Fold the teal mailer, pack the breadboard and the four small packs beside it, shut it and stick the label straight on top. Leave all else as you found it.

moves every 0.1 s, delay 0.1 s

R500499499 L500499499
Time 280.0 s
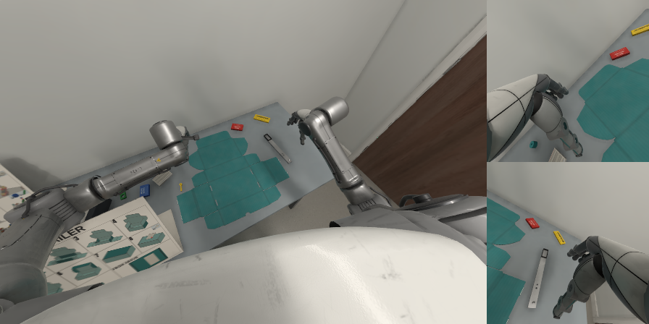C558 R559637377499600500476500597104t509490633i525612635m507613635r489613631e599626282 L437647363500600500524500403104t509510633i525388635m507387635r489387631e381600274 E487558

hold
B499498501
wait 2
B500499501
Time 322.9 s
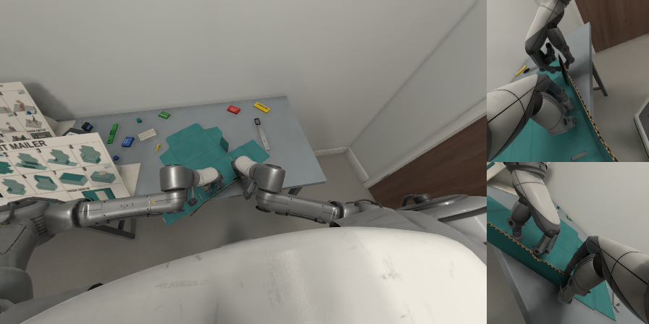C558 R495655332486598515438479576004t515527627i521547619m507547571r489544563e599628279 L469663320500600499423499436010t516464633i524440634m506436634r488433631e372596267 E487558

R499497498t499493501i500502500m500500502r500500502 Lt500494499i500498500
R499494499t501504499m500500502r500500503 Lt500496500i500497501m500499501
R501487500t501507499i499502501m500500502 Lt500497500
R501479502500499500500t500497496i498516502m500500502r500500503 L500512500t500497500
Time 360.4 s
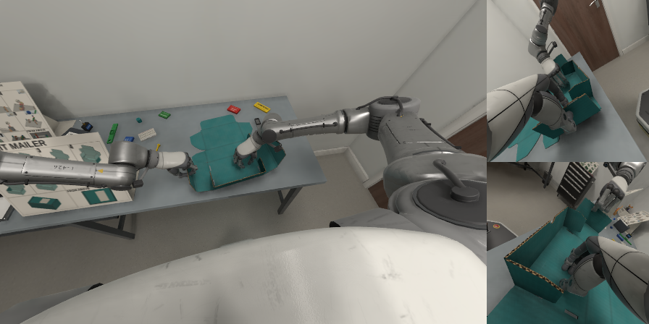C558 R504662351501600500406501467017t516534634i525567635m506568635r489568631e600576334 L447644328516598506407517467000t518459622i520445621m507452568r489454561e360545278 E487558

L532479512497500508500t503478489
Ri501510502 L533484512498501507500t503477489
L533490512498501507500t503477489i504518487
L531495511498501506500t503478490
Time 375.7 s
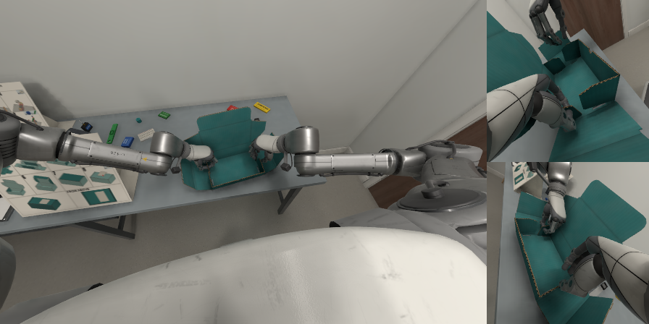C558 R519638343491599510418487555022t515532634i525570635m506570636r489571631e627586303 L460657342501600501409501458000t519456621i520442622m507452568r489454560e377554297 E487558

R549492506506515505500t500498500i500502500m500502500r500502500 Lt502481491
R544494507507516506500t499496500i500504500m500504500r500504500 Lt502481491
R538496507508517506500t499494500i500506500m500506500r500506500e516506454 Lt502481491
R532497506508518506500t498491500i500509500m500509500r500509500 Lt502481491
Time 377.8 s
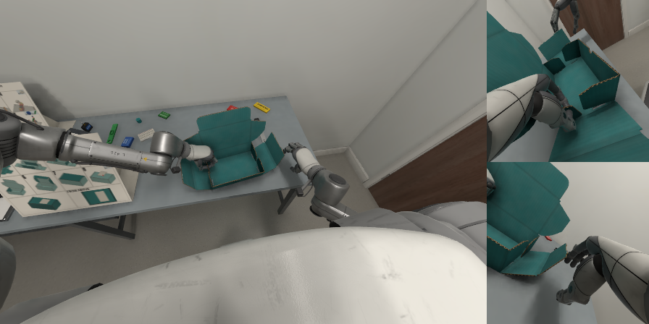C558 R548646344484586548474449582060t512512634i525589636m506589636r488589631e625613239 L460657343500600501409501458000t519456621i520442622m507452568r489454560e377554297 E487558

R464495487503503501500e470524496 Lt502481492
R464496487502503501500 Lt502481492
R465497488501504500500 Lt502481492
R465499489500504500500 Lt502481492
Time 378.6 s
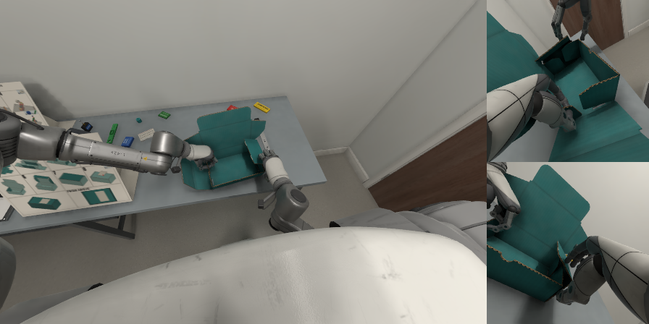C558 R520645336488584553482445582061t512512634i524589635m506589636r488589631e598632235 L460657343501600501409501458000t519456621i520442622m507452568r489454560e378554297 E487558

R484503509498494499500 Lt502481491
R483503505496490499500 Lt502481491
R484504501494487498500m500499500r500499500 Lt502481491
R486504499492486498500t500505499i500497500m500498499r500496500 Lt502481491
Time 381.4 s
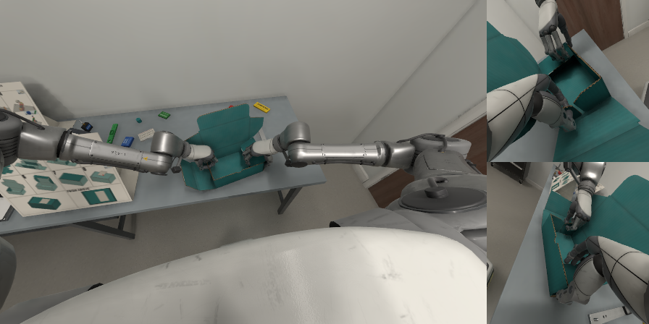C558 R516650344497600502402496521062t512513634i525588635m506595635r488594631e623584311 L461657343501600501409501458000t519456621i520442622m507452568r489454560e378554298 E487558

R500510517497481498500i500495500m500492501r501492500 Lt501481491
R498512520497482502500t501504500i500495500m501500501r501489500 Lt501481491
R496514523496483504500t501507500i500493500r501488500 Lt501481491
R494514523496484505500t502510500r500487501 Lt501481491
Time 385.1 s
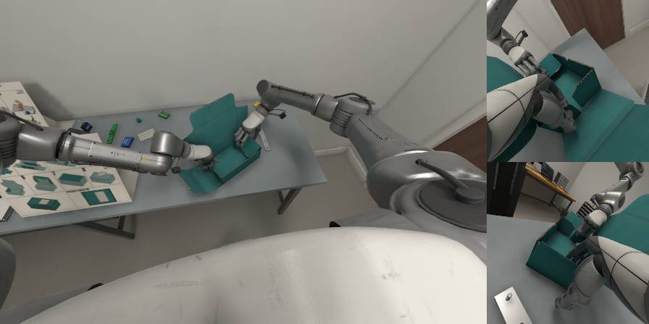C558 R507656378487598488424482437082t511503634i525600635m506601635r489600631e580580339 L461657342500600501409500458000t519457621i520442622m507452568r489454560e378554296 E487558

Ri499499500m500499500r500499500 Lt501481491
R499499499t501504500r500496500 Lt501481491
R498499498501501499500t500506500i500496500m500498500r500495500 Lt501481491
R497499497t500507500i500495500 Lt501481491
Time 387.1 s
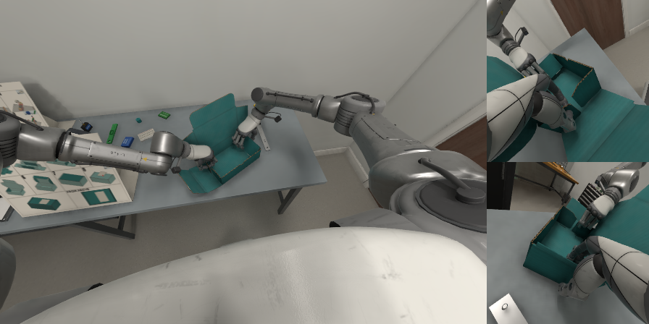C558 R505659377498600497418496442038t515527634i525580635m507582635r489592631e582579339 L460657342500600501409500458000t519457621i520442622m507452568r489453560e377554296 E487558

R501500499502493498500t500502499r500499500 Lt501481491
R502500499502493498500t499501500m500498500r500499500e491497504 Lt501481491
R502500500501495499500t499500500i500497500r500499500 Lt500480491
Rt499500500r500499500 Lt500480491
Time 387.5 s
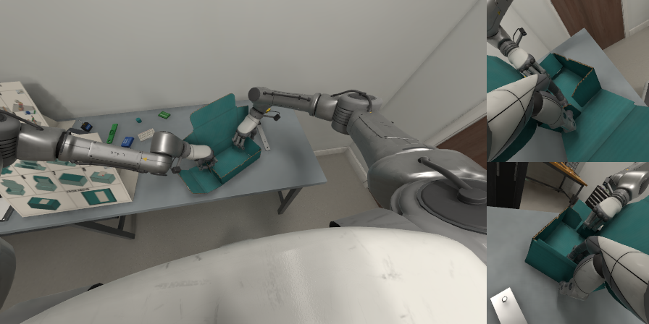C558 R505659377500600499424500435035t515529633i525580635m507580635r489591631e580578340 L461657342500600501409500458000t519457621i520442622m507452568r489453560e378554296 E487558

Rt499500500r500499500 Lt500481491
R506500494500503499500t499500500r500499500 Lt500481491
R512500485501509499500t499500500r500499500 Lt500480491
R515500479501512500500t499501500r500499500 Lt500481491
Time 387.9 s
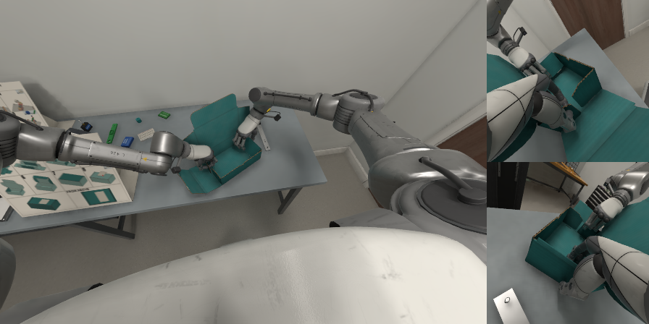C558 R507659376501600499422500437035t515529633i525580635m507580635r489590631e581577340 L461657342500600501409500458000t519457621i520442621m507452568r489453560e378554296 E487558

R515500477500513500500t500502500i500495500m500497500r500499500 Lt500480491i504520487
R514501477499513500500t500502500r500499500e530496488 Lt500480491
R513500476500513500500t500502500m500497500r500499500e529494488 Lt500480491
R511500475500513500500i500496499r500499500e528495487 Lt501480491
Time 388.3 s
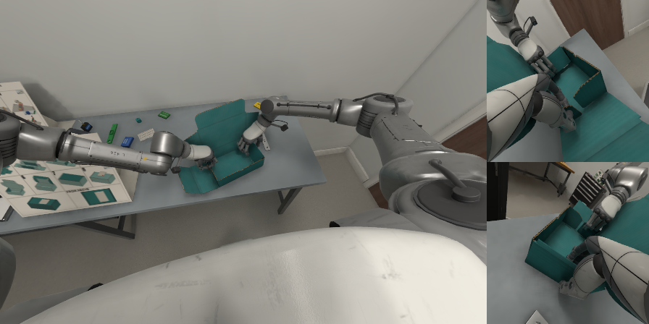C558 R512659367501600499412501453031t515530633i525577635m507578635r489589631e595576335 L461657342500600500409501458000t519457621i520443621m507452568r489453560e377554296 E487558

R510500474500513500500t500502499i499495499m500497499r500499500e526497486 Lt500480491
R507500481499509501500m500497499e517499490 Lt500480491
R504500491t500502500r500499500 Lt500480491i503519488
R502501497500501500500t499502500 Lt500480491
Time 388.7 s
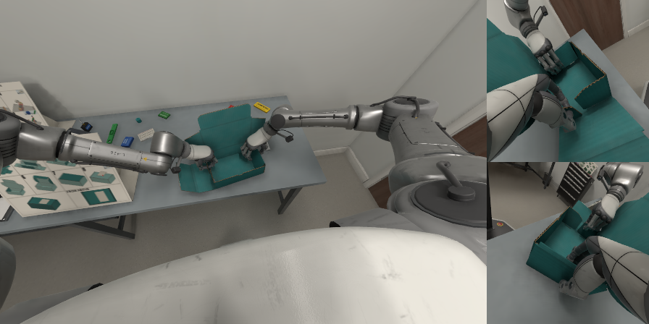C558 R515659359500600499406500467029t516532633i524576635m507577635r489588631e606574330 L461657342500600501409501459000t519457622i520443621m507451567r489453560e377554297 E487558

R501500499t500503499i500495499m500497499r500499500 Lt500480491
Rt500504499i500494499m500496499r500499500 Lt500480490
Rt500505499i500493499r500498500 Lt501480490
R502500500499499502500t500506499 Lt501480490
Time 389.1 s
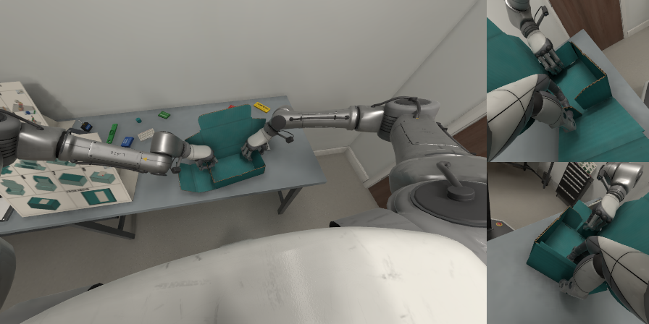C558 R515659358500600500405500468027t516533633i524576635m507577635r489587631e607574329 L461657342501600501409501459000t519457622i521443621m507451567r489453560e378554297 E487558

R502501501498498505500t500507498i500492498m500496499r500498500 Lt501480490
R503501502497498508500t500508498i500491498m500495499r500498500 Lt501480490
R503501502496499510500t500508498i499490498r500498500 L498504499t501480490
R504502501495499512500t500509498m500495499r500497500 Lt501480490i503518488
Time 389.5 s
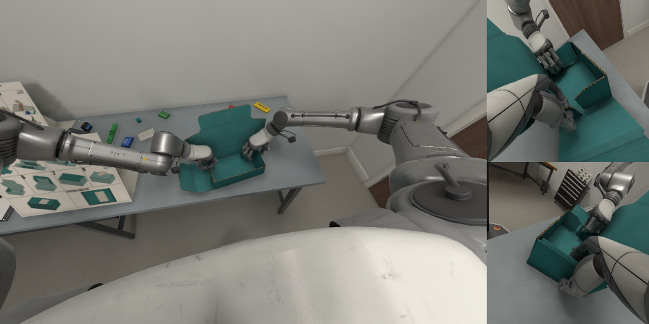C558 R516659359492600496406491466023t516536632i525575635m507576635r489584631e608575328 L461657342501600501409501459000t519457621i521443621m507451567r489453560e377554297 E487558

R504502501495499513500t500509498i499489498m499494499 Lt501480490
R502502501496500510500t500510497i499488497m499493498r500497499 Lt501480490
R500501500498500505500t499510497i499486496m500492498r500497499 Lt501480490
R499501499501500497500t499511497i499486496r500497500 Lt501480490
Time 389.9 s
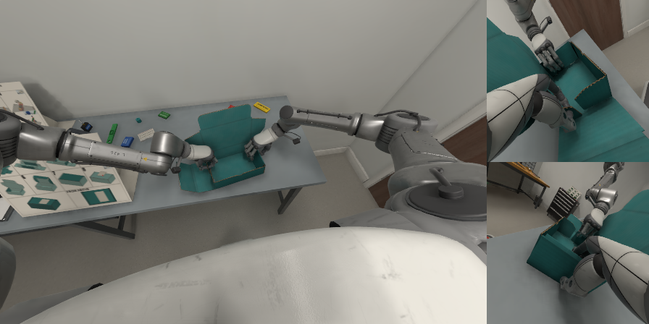C558 R516660359477597490409475467020t517538632i525574636m506575635r489581631e609581324 L461657342501600501409501459000t519457621i520443621m507451567r489453560e377554297 E487558

R497500498504500489500t499512497i499485496m500492498 Lt501480490
R496500498506500484500t499513496m499492497r500498500e491479516 Lt501480490
R495499498506500484500t500515495i498486496m499492497r500497500e488478518 Lt501480490
R496499498504500489500t500517494i498486496e490488512 Lt501480490
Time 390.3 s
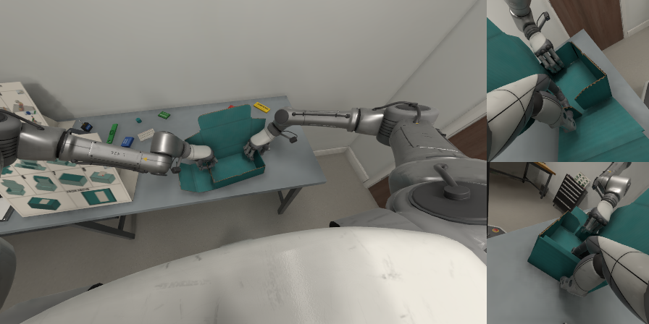C558 R516660359493600496406492466015t517538632i525570635m506570634r489578631e607577328 L461657342501600501409501459000t519457621i520443621m507451567r489453560e377554297 E487558

R498500499502500495500t500519493r500497500 Lt501479490
R499500499t500521492i499487496m500495499r500497500 Lt501479490
Rt500522492i499487496m500495499r500497499 Lt501479490
Rt500523490i498486495m500494498r500497499 Lt501479490
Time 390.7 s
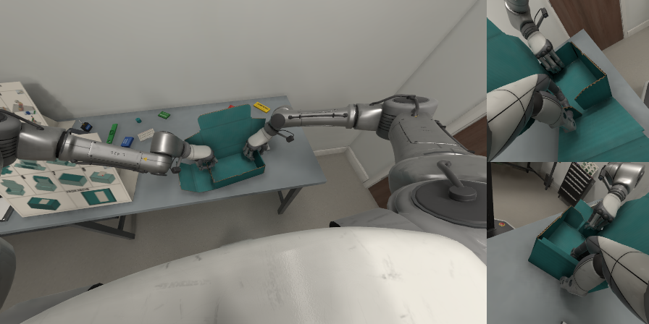C558 R516660359500600499406500466013t517539632i525568635m506569634r489574631e605573330 L461657342501600501409501459000t519457621i520443621m507451567r489453560e377554297 E487558

Rt501524490i498485495m500493498r500497500 Lt501479490
R499499498500500501500t501525489i498484494 Lt501479490
R500499499499500504500t500525489i498483494m500493498r500498500 Lt501479490
R500498500497500507500t501526488i498483494m500492497r500497499 Lt501479490i503518489
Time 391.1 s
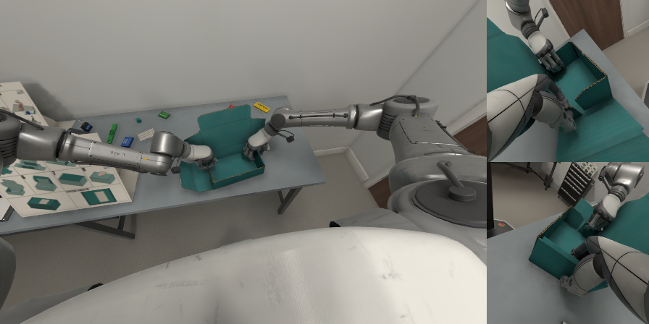C558 R516660359499600499406499466011t517540632i525567635m506568635r489570631e606573330 L461657342501600501409501459000t519457621i520443621m507451567r489453560e377554296 E487558

R501499500496500511500t501526488i498482493 Lt501479490
R502500500495499514500t500526488r500498500 Lt501479490
R503501500494500516500t500525489m499491497 Lt501479490
R502501500494500515500t500524490i497481493r500497500 Lt501479490
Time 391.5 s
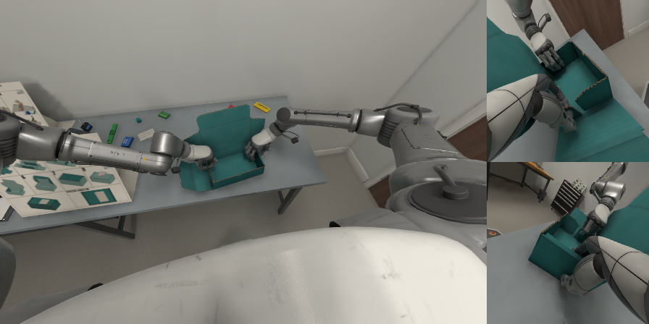C558 R516660359482598492408481466009t518543631i526567635m507568635r489569630e608577326 L460657342501600501409501459000t519457621i520443621m507451567r489453560e377554296 E487558

R500500499497500509500t499522491m500490496r500496499 Lt501479490
R498499499499500502500t499521491i497480492 Lt501479490
R497498499502500494500t499521491r500495498 Lt501479490
R496498498504500489500t498521491m499490495e495483512 Lt501479490
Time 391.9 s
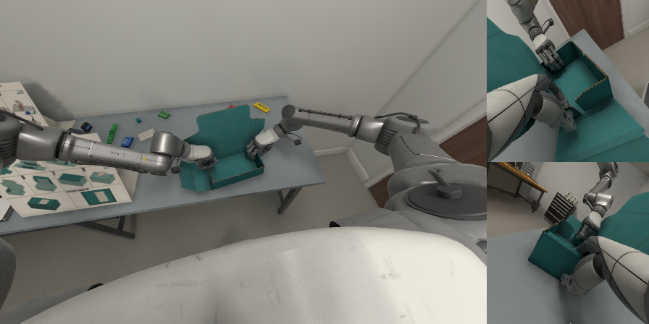C558 R516660359473596489410471467008t518544631i526567635m507568636r489569631e609583323 L460657342501600501409501458000t519457621i520443621m507452567r489453560e377554296 E487558

R495498498505500487500t498521491e494480514 Lt501479490
R496498498505500487500t498522490r500497499e492482514 Lt501479490
R496498498505500487500t498523490 Lt502479490
R496498499505500488500t498523490i497482493m499492497r500498500 Lt502479490
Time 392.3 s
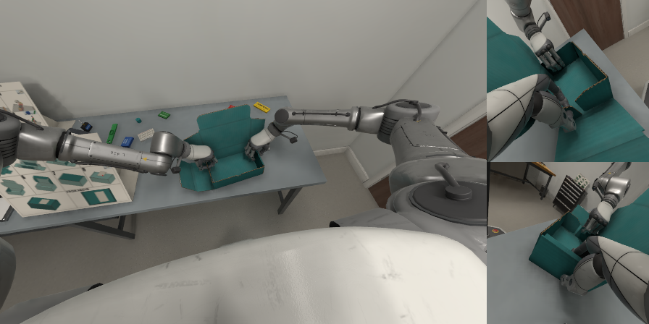C558 R516660359492600496407491465007t517543632i525566635m507566635r489567630e607575328 L460657342501600501409501458000t519457621i520443621m507451567r489453560e377554296 E487558

Rt498524489 Lt502479490
Rt498524489i497483493m500493497 Lt502479490
Rt498525488m500494497r500498500 Lt502479490
Rt498525488 Lt502479490
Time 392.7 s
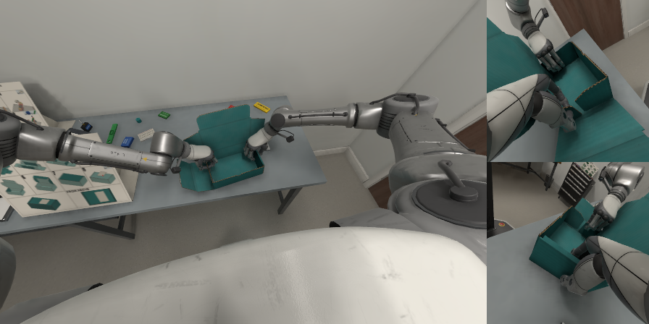C558 R516660359500600499406499465007t517542632i525565635m507566634r489566630e605572331 L460657342501600501409501458000t519457621i520443621m507451567r489453560e377554296 E487558

Rt498526488i498482493m500492497 Lt501486494i502512494
Rt498526489r500497499 L498503498t500497499i500503499
R499499499500501499500t498526488 L498501499t500501500i501500500
Rt498526488 L499500499i501499500
Rt498526488m499493497 L499495499
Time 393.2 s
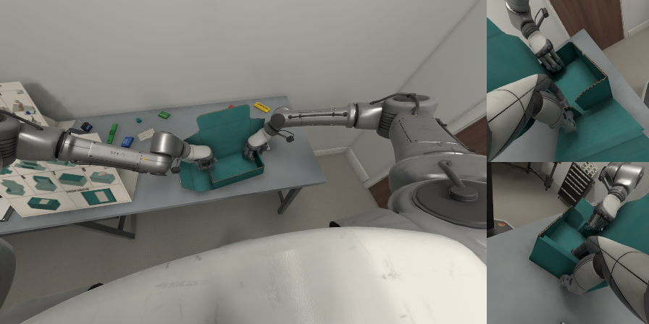C558 R516660359500600499406500465007t517542632i525564635m507565634r489565630e605572331 L460657342500600500409501458000t518458622i520443621m507452567r489453560e377554296 E487558

Rt497526488 L500486498
Rt497526488 L501474498t499502500i499497500
Rt497525489i497482493m500492497r500497499 L501460498t499507500i499492501m500501503r500501503
Rt497525489 L501457498t498512500i497488501m500501506r500502506
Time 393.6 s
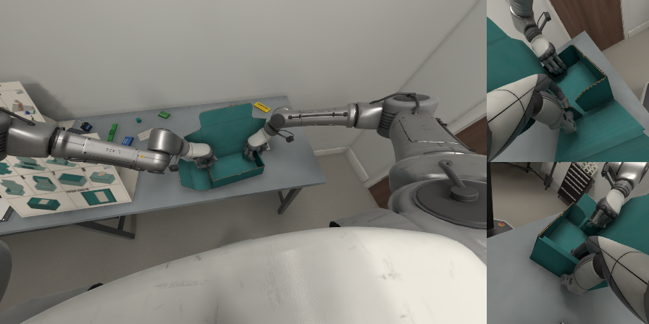C558 R516660359500600499406500466005t518543632i525564635m507565634r489565630e606572330 L461651342500600500409501458000t518459622i520441622m507452568r489453560e377549296 E487558

Rt497524489 L501473499t499509500i498491501m500500506r500503507
Rt496524489m499492497 L500491499m500500507r500502507
Rt496525488i496481492 Li500499501m500500506
Rt496525488 Lm500500505r500500503
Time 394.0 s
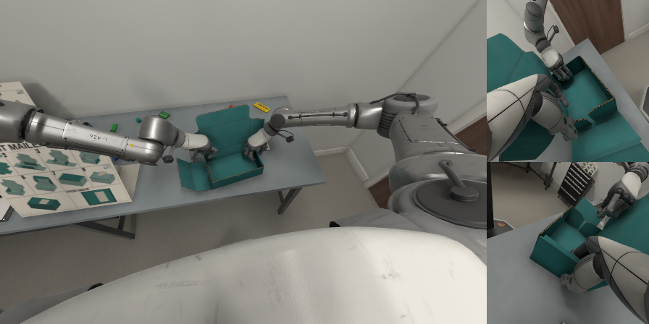C558 R516660359500600499406500466004t518544632i526564635m507564635r489565630e605572331 L461640342500600501409501458013t516470622i518429623m507453575r489457568e376538296 E487558

Rt496525488
Rt496524488
Rt496524488 L501499498
Rt495524488 L501499497
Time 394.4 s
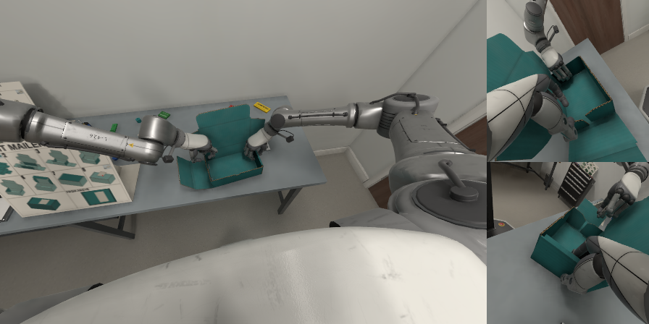C558 R516660359500600499406500466004t518544632i524564635m507564635r489564630e606572330 L461640342500600500409500458013t516470622i518429624m507453580r489457571e376537296 E487558

Rt495524489
Rt495524489
Rt495525489m500492497
Rt495525489
Rt494525488 Lt500501502i499497503m500500502r500500501
Rt494525488 Lt498509508i499486509m499500514r500501509
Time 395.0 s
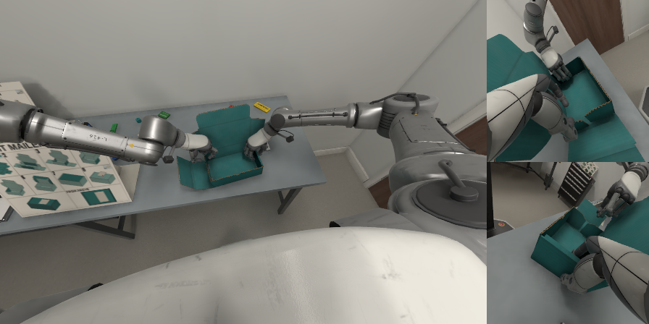C558 R516660359500600499406500466004t518544632i524564635m507564635r489564630e606572330 L461640341500600500409500458013t516470622i518429624m507453580r489457571e376538296 E487558

Rt494525488 Lt495524512i503473512m498483539r499498531
Rt494525488 Lt494532509i505471507m499451549r498467554
Rt493525488 Lt495527503i506477501m499439535r498439548
Rt493525488 Li505488499m501462513r501443523
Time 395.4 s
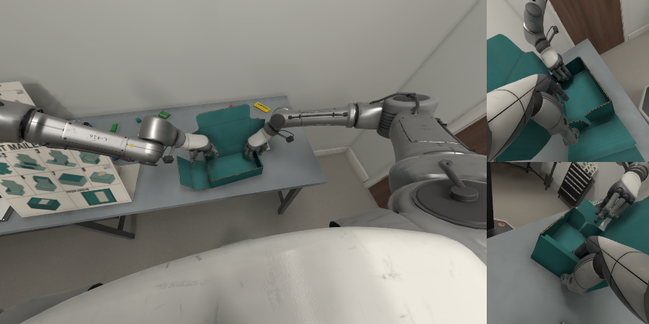C558 R516660359500600499406500466004t518544632i524564635m507564635r489564630e606572330 L461640341500600500409500458061t511494635i520400636m505433623r488451609e376538296 E487558

Rt493525488 Lt499507498i503495499m501481501r502468503
Rt493525488 Lm501492500r501485498
Rt493525488 Lt500499500i500501500m501499499r500496499
Rt492525488 L505499498501495500500t500497501i500503501m500499500
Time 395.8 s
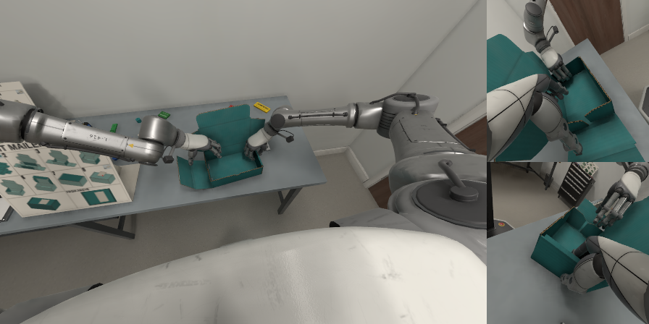C558 R516660359500600499406500466004t518544632i524564635m507564635r489564630e606572330 L461640341500600500409500458104t509509633i525388635m506389636r489392632e376538296 E487558

Rt492525488 L512499496502489499500t500492502i500503501m500502500r500504500
Rt492525488 L516498495502485498500t500497500i500502500m500502500r500502500
Rt492525488 L517497495503483498500t501497500i500503500m500505500r500504500
Rt491525488 L517497496503483499500t501496499i500505499m500505500r500505500
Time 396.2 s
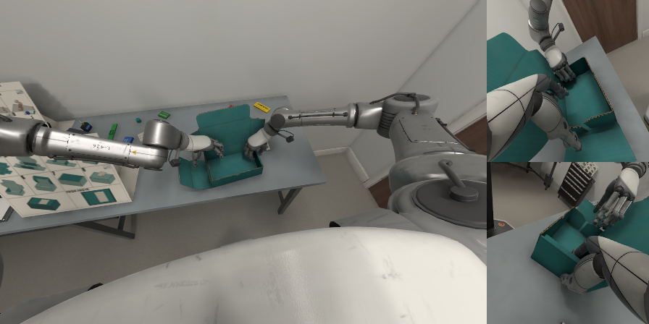C558 R516660359500600499406500466004t518544632i524564635m507564635r489564630e606572330 L465640340501600502415502447095t510503635i525392636m506391635r489393631e373549292 E487558

Rt491524488 L517498497503484499500t501497500i500508500m500505500r500505500
Rt491524488 L518498497503484499500t501495500i500509500m500507500r500505500
Rt491524488 L518498496504484499500t501496500i500504500r500506500
Rt491524488r500498499 L518497496504484499500t501493500i500505500m500506500r500505500
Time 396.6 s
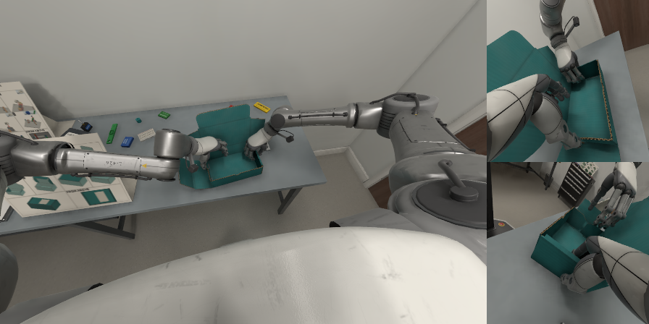C558 R516660359500600499406500466003t518544632i524564635m507564635r489564630e606572331 L472639340502600505431505428083t510499634i525401636m506398635r489399631e374565290 E487558

Rt491525488m499492496 L518497495503484498500t501492500m500505500r500505500
Rt491525488 L519497496503484498500t502490500i500507500m500507500r500507500
Rt491525488 L519498496503484499500t502490500i500508500m500509500
R500499499t491525488 L519497496503484499500t502490500i500510500m500510500r500507500
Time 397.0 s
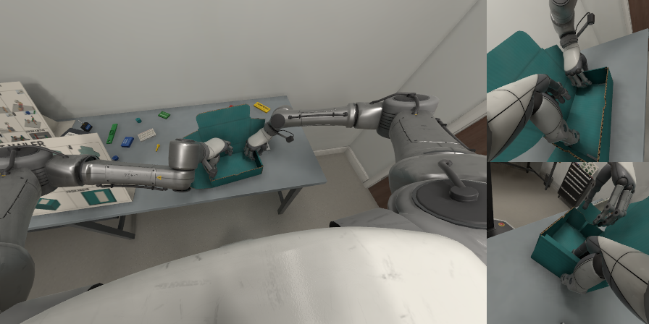C558 R516660359500600499406500466003t518544632i523564635m507563635r489564630e606572331 L480638339502599510450510414067t512489634i525407636m506406635r489407631e380578291 E487558

Rt491525488 L518497495503484499500t500497500i500510500m500510500r500505500
Rt491525488 L518498495503484499500t501497500i500506500m500510500r500507500
Rt491525488 L518498496503484500500t501497500i500505500m500505500e532521509
Rt491525488 L518498496503484500500t501493500i500506500m500505500r500507500e535519509
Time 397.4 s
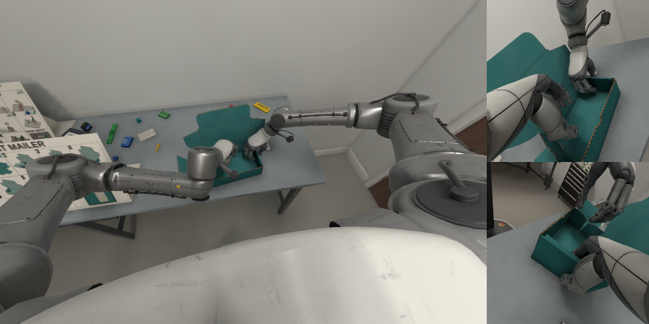C558 R516660359500600499406500466003t518544632i523564635m506563635r489564630e605572331 L487637338502599514473514405046t513482634i525419636m506419636r489415631e391589293 E487558

Rt491525488 L519498496503484499500t501491500i500507500m500506500r500508500e536519508
Rt491525488 L520498496503483499500t502490500i500507500m500509500r500510500
Rt491525488 L522498496503483500500t502490500i500507500m500506500r500511500
Rt491525488 L524499498503484500500t502490500i500507500m500506500r500511500
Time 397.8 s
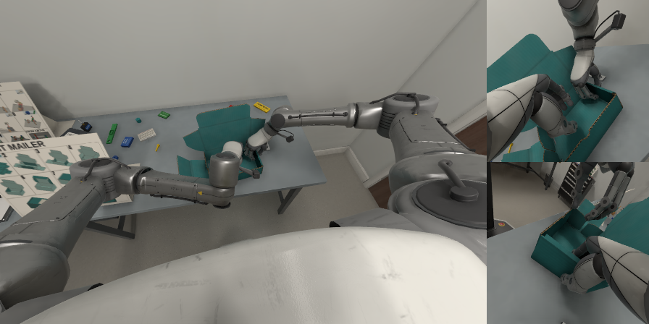C558 R516660359500600499406500466003t518544632i523564635m506563635r489564630e605572331 L495636337500598518497518402029t515472634i525427636m506427636r489425631e406597296 E487558

Rt491525488 L525501500502487500500t501497500i500507500m500506500r500505500
Rt491525488 L524504502501491500500t501497500i500507500m500506500r500505500e535507504
Rt491525488 L523505504501495500500t501497500i500506499m500506499r500505500e529502504
Rt491525488 L526508507501498500500t501496500i500507499m500506499r500505500e528501504
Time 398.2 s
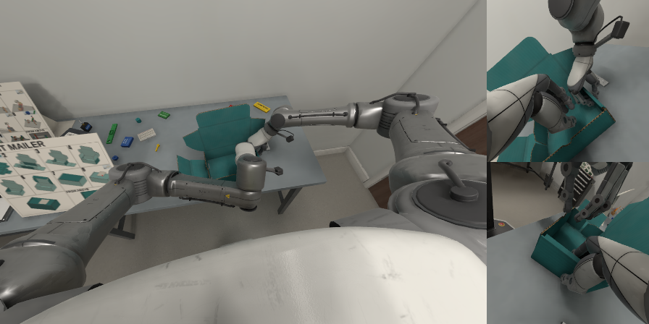C558 R515660359500600499406500466003t518544632i523564635m506563635r489564630e605572331 L505637337496598520516520403012t516464634i525436636m506435636r489435631e423604297 E487558

Rt491525488 L530511509t501496500i500506500m500505500r500506500e530501504
Rt491525488 L523508507t501496500i500505500m500504500r500505500
Rt491525488 L510503503t501496500m500504500r500504500
Rt491525488 Lt501496500m500503500
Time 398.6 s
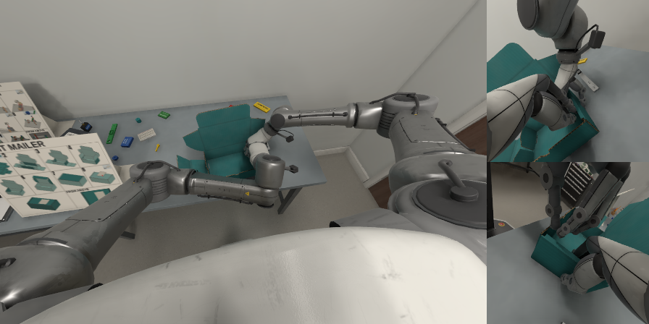C558 R515660359500600499406500466003t518544632i523564635m506563635r489563630e605572330 L516641341495598520518521404000t517459634i525444636m506442635r489443632e435604299 E487558

Rt491525488 Lm500499500
Rt491525488 Lt501490497i499506498m500502499
Rt491525488 Lt502479491i497513495m500506497
Rt491524489i499482493 Lt504469484i495519491m499510495
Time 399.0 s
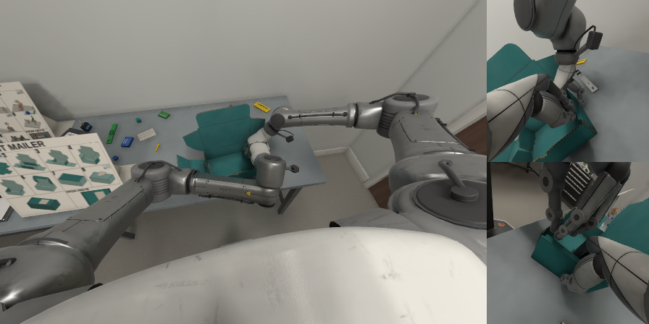C558 R515660359500600499406500466003t518544632i523564635m506563635r489563629e605572331 L517641341496598520518521404000t518455634i525445636m506444635r489445632e435604299 E487558

Rt491518492i500485494m500494497r500499500 Lt504469483i495520490
Rt492514494i499488496m500495498 Lt503471484
Rt493511496i498491497m500496499r500500501 Lt503473485i494520490
Rt493510497i498492498m500497499 Lt503474486
